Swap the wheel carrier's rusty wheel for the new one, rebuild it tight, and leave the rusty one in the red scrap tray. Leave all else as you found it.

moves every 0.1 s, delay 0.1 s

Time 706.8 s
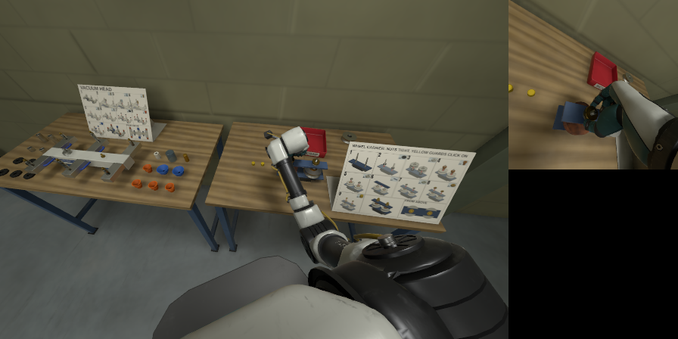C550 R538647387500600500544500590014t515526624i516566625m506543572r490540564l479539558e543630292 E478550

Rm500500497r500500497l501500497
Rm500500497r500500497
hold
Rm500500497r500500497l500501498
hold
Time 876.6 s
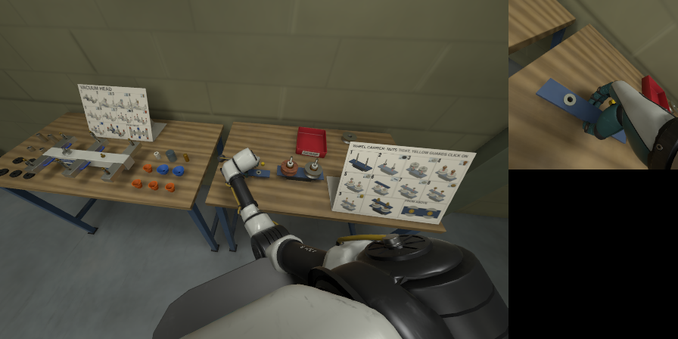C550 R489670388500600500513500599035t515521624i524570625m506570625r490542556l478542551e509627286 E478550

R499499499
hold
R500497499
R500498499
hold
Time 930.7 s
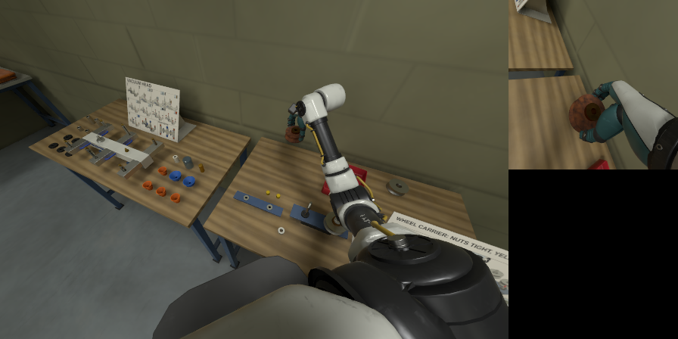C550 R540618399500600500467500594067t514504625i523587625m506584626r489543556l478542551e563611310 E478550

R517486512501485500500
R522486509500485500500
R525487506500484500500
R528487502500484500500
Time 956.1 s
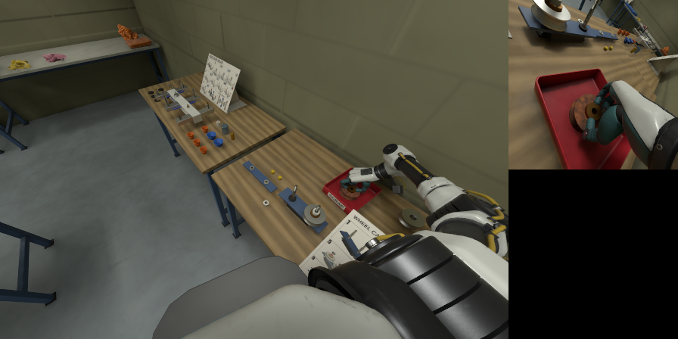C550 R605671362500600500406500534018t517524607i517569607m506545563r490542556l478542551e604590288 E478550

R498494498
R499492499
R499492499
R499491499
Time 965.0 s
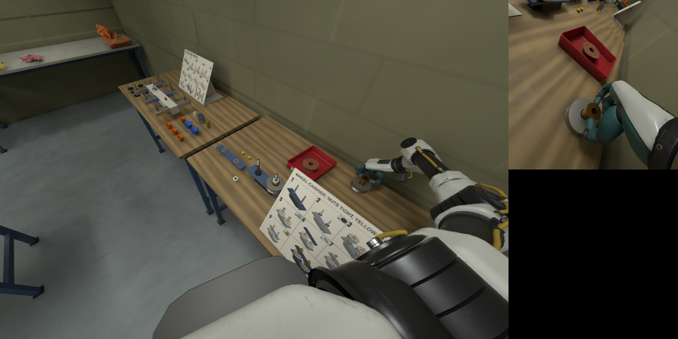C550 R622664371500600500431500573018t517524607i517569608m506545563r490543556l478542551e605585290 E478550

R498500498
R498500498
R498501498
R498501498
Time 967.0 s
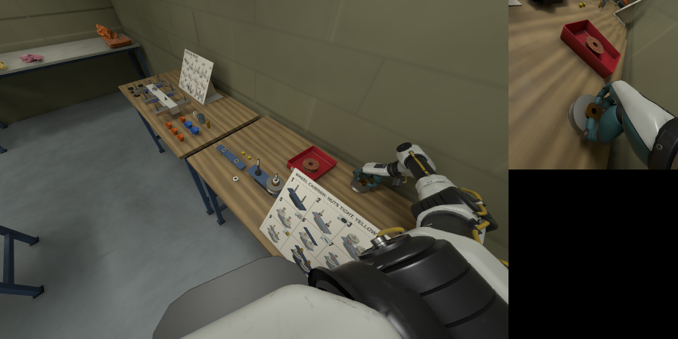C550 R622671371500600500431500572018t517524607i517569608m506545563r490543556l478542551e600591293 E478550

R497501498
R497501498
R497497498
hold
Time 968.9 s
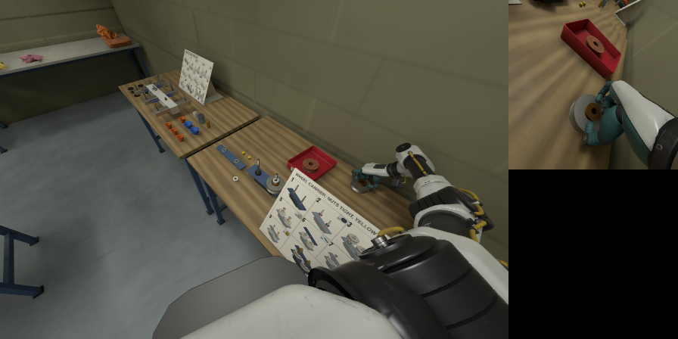C550 R622672371500600500431500573028t516517607i516577608m506543571r490541563l479539556e599592294 E478550

Rr500500502
Rr500499502l501500503
hold
Ri500499500
hold
R498496497
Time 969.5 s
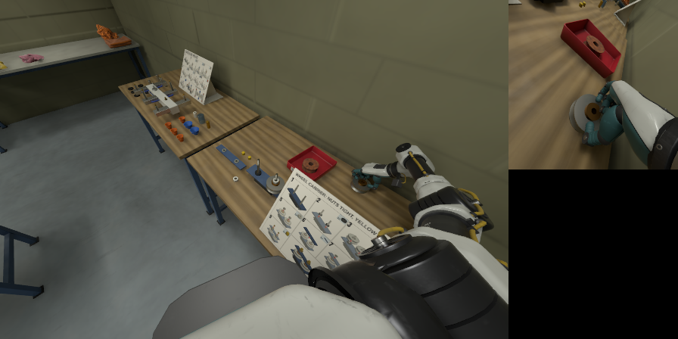C550 R622672371500600500431500573028t516517607i516577607m506544574r490540566l479540559e599592294 E478550

R498491497
R498487498
R499485498
R498485498
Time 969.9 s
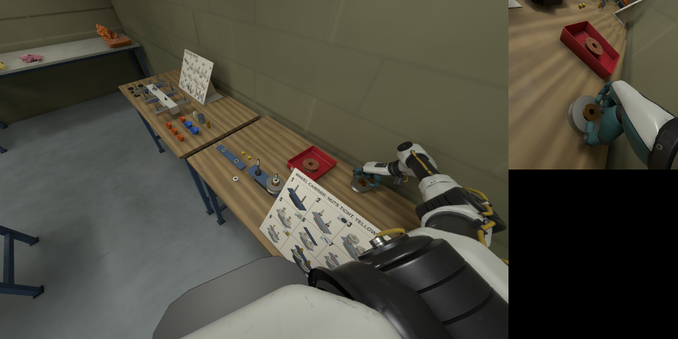C550 R622669371500600500431500573028t516517607i516577607m506544574r490540566l479540559e601590292 E478550

R498484498
R498487498
R498491498
hold
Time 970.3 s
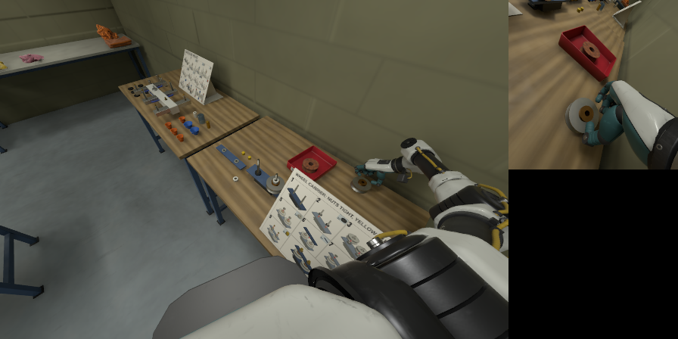C550 R622664371500600500431500573028t516517607i516577607m506544574r490540566l479540559e605586290 E478550

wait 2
Ri500500501
Rt501497506i500505508m500500508
Rt502488514i502516516m499507528
Rt502478516i505524515m499533546
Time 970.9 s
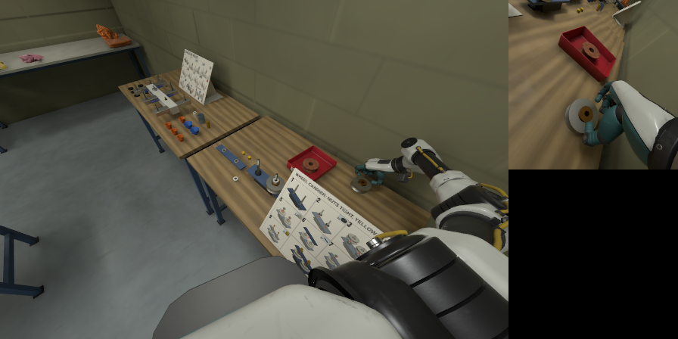C550 R622664371500600500431500573031t517515611i516580614m506543580r490540566l479540559e605585290 E478550

Rt498475509i505521507m500557540
Rt499484502i504508501m501548520
Rt498492499i504503499m501531503
Rm501513499
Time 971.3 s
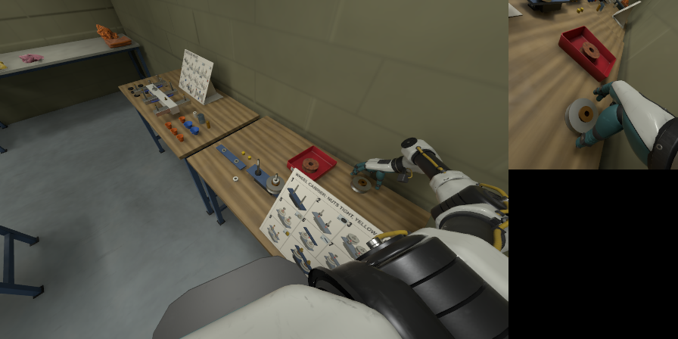C550 R622664371500600500431500573096t516490624i521604625m506597626r490540566l479540559e605585290 E478550

hold
hold
R498502498
R498507499
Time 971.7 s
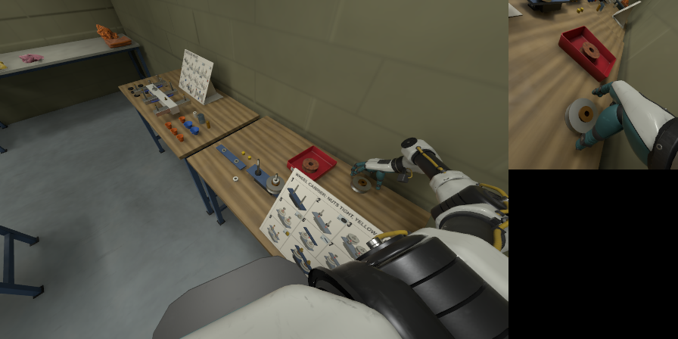C550 R622664371500600500431500573096t515488623i524602625m507606625r490540566l479540559e605585290 E478550

R498510499
R497510499
R497509499
R497508498
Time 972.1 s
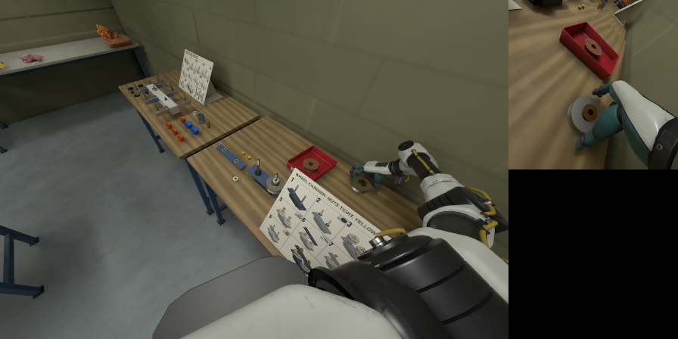C550 R622668371500600500431500573096t515488623i524602626m507606625r490540566l479540559e602590292 E478550

R497504498
hold
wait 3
Rt500503501i500501500m500498501
Rt500509501i500497500m500494500
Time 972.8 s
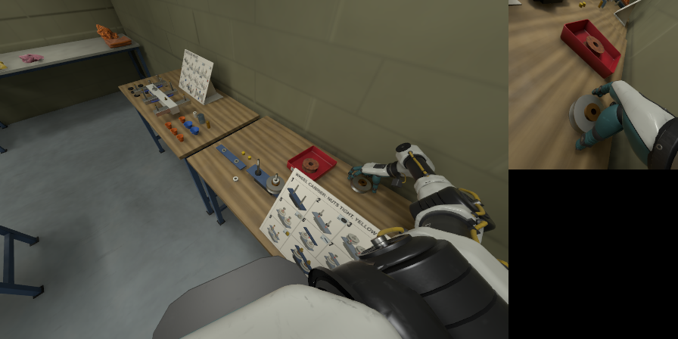C550 R622671371500600500431500573096t515488623i524602626m507606625r490540566l479540559e600592294 E478550

Rt500506501
Rt499506500i500496500m500495500
Rt499505500i500496500m500494500
Rt500505500i500496500
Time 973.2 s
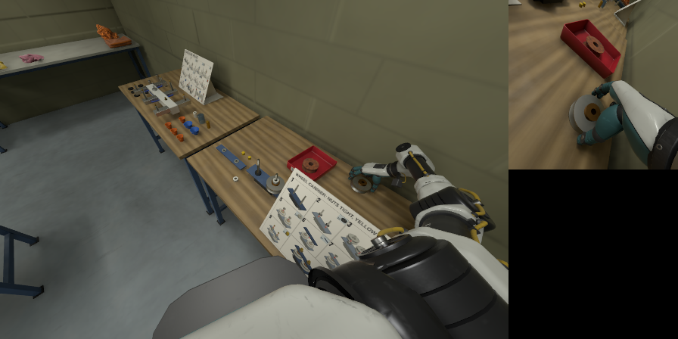C550 R622671371500600500431500573089t515495624i524598626m506600625r490540566l479540559e600592294 E478550

Rt500506500i500497500m500495500
Rt500506500i500497499m500495500
Rt500506500i500497500m500495500
Rt500499500i500496500m500495500
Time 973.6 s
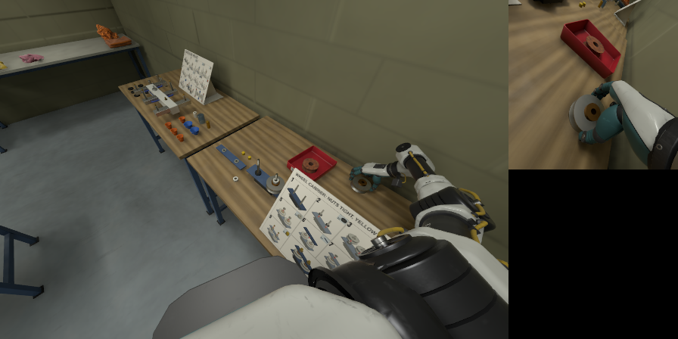C550 R622671371500600500431500573077t515502624i523593626m506593625r490540566l479540559e600592294 E478550

Rt500499500i500494500m500495500
Ri501500500m500495500
Ri500502500m500495500
Rt500511501i500496500m500497500
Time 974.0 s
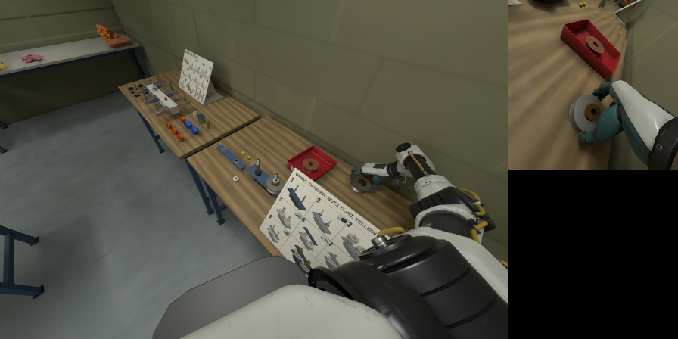C550 R622671371500600500431500573073t515501624i524590625m506588625r490540566l479540559e600592294 E478550

Rt501525499i499488500m500492499r500501498l500500498
Rt502537496i499482499m500485497r500500497
Rt502537495i499482499m499483497l501500497
Rt502537494i499480499m499481496r500500497
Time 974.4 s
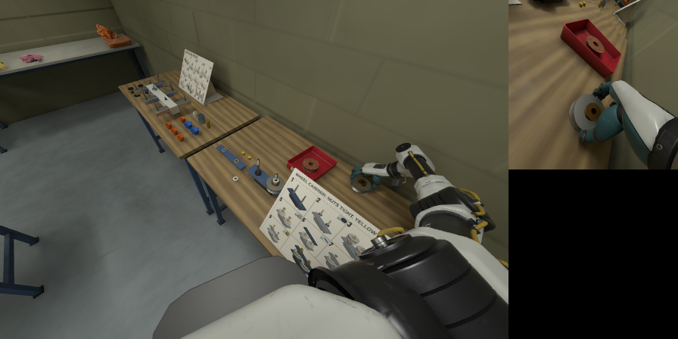C550 R622671371500600500431500573069t516505624i524589625m507587625r490540564l479540558e600592294 E478550

Rr500500497l501500498
Rr500500497l500500498
Rm500482497r500500497l500500498
hold
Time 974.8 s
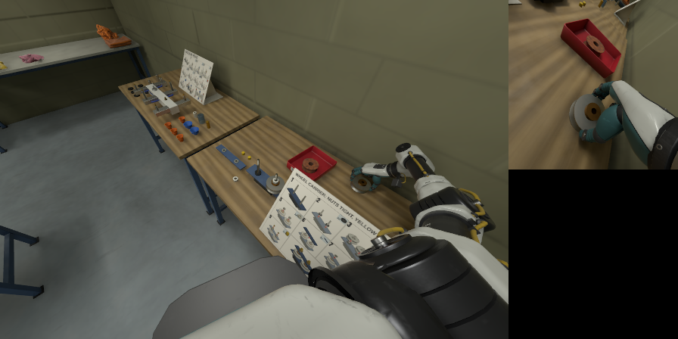C550 R622671371500600500431501573068t516505624i524589625m506586625r491540560l479540555e600592294 E478550

Rr500501497l500500498
hold
hold
R499486498r499501499l500501499
R499475498
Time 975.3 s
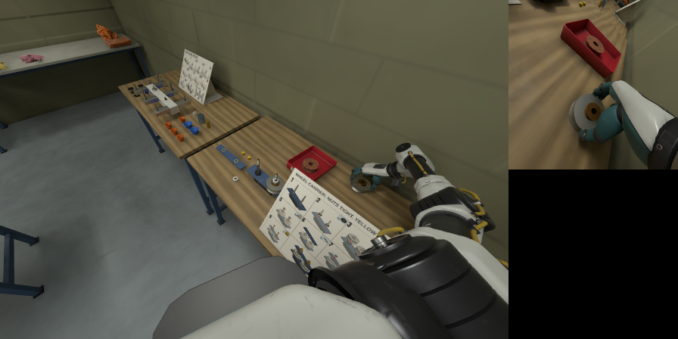C550 R622671371500600500431500573068t516505624i524588625m507586625r491541557l479540553e599592294 E478550

R498467499501500500500
R495462499r500502499l500501499
R491462502
R488463505500499500500
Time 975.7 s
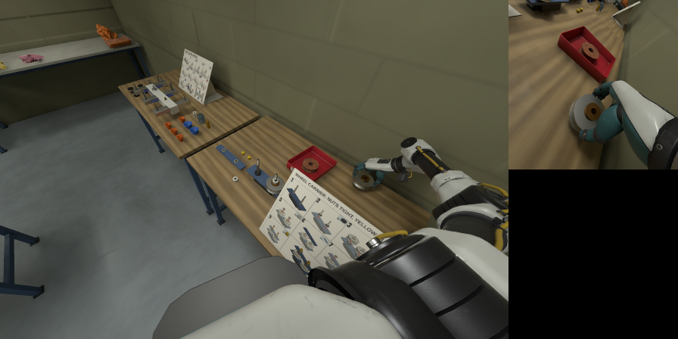C550 R621662371500600500431500573068t515505624i524589625m507586625r490542556l478541552e606583289 E478550

R484467509500498500500
R481468512500498500500
R476470514500497500500
R473469516500497500500
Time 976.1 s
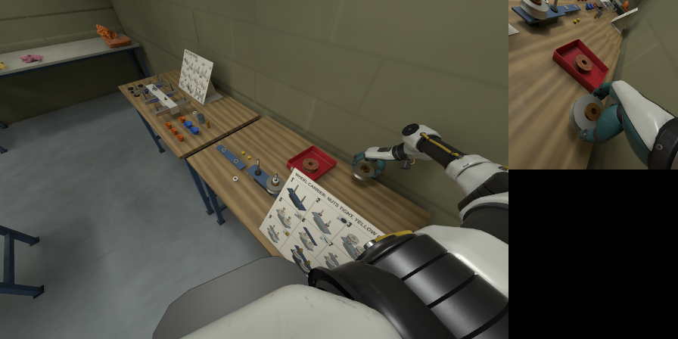C550 R616650375500600500430500571068t515505624i524589625m507586625r490543556l478542551e609573289 E478550

R470470518500497500500
R469471519500497500500
R467471520501497500500
R468472520501497500500
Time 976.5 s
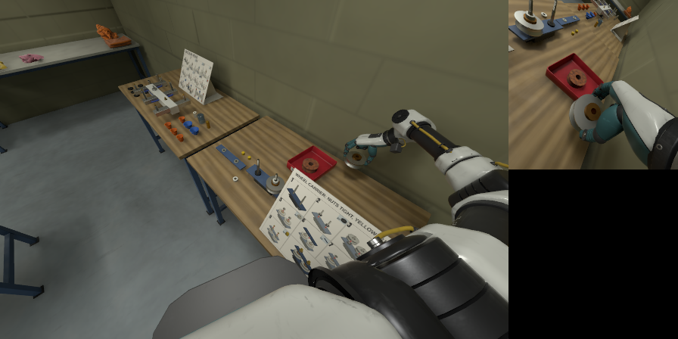C550 R604640384500600500426500568068t515505624i524589625m507586625r490543556l478542551e607576292 E478550

R469473520500497500500
R469474521500497501500
R470475520
R470474518501498500500
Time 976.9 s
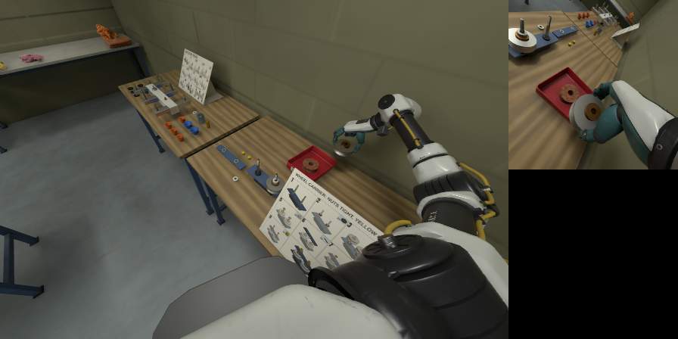C550 R593631391500600500424500565068t515505624i524589625m507586625r490543556l478542551e598586300 E478550

R473474517
R475474516500498500500
R476476514
R476476513501499500500
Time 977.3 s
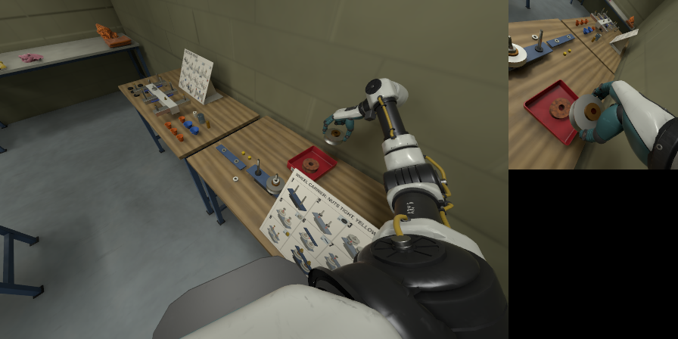C550 R581622401500600500422500563068t515505624i524589625m507586625r490543556l478542551e587589311 E478550

R478477512501499500500
R479478512
R481480511
R483482509
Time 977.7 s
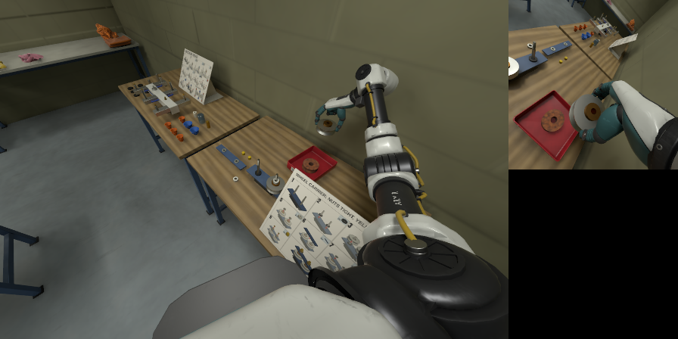C550 R573616406500600500421500562067t515505624i524589625m507586625r490543556l478542551e576588319 E478550

R489487505
R495492500500499499500
hold
hold
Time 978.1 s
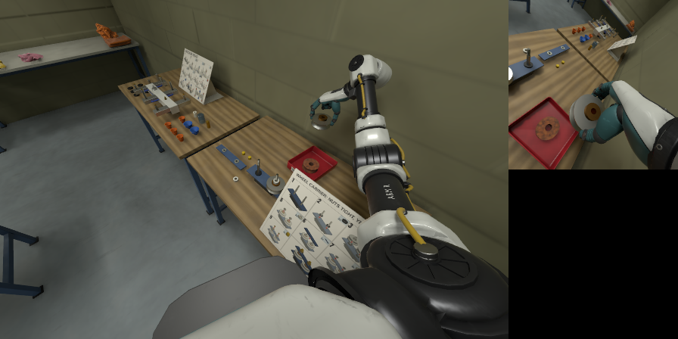C550 R568611410500600500421500561067t515505624i524589625m507586625r490543556l478542551e571585323 E478550

hold
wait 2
R499495497
hold
R500495497
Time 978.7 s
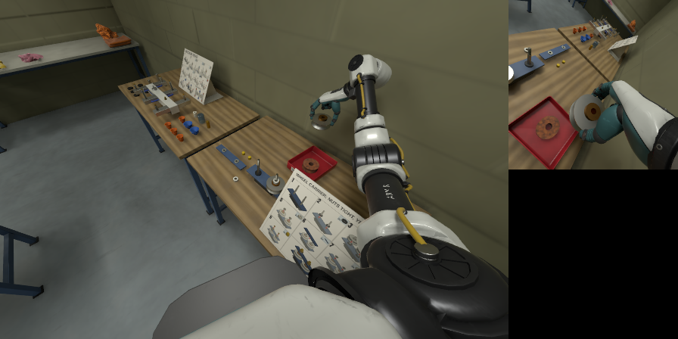C550 R568612410500600500421501561067t515505624i524589625m507586625r490543556l478542551e571585323 E478550

hold
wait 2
B501502499
B503506495
B507513489
